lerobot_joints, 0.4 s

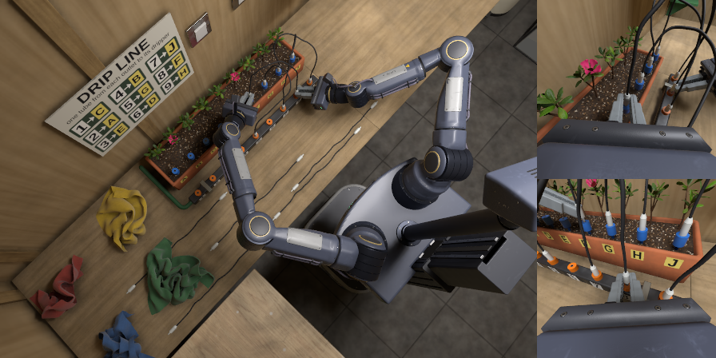R joints 44 62 58 112 -150 33 82, 599 -115 72, 79 37 -50, 42 -91 0, 11. L joints 25 67 54 63 -17 40 -65, 698 46 136, 37 -78 -50, -90 -43 0, 11. Torso joints 504. Base. Camera 275 393 1307, 14 -15 -98, -72 -69 0
{"right_j1.pos": 43.9, "right_j2.pos": 62.0, "right_j3.pos": 58.3, "right_j4.pos": 112.4, "right_j5.pos": -150.3, "right_j6.pos": 33.0, "right_j7.pos": 82.2, "right_grip.pos": 10, "left_j1.pos": 24.7, "left_j2.pos": 66.7, "left_j3.pos": 54.0, "left_j4.pos": 63.1, "left_j5.pos": -17.4, "left_j6.pos": 39.9, "left_j7.pos": -65.2, "left_grip.pos": 10, "t1.pos": 504.5, "forward.pos": 0.0, "left.pos": 0.0, "turn_left.pos": 0.0}

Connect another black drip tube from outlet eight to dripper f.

{"right_j1.pos": 44.2, "right_j2.pos": 63.9, "right_j3.pos": 58.0, "right_j4.pos": 112.0, "right_j5.pos": -152.0, "right_j6.pos": 33.4, "right_j7.pos": 82.1, "right_grip.pos": 0, "left_j1.pos": 25.5, "left_j2.pos": 68.2, "left_j3.pos": 55.2, "left_j4.pos": 63.3, "left_j5.pos": -19.3, "left_j6.pos": 39.6, "left_j7.pos": -65.0, "left_grip.pos": 0, "t1.pos": 503.1, "forward.pos": 0.0, "left.pos": 0.0, "turn_left.pos": 0.0}
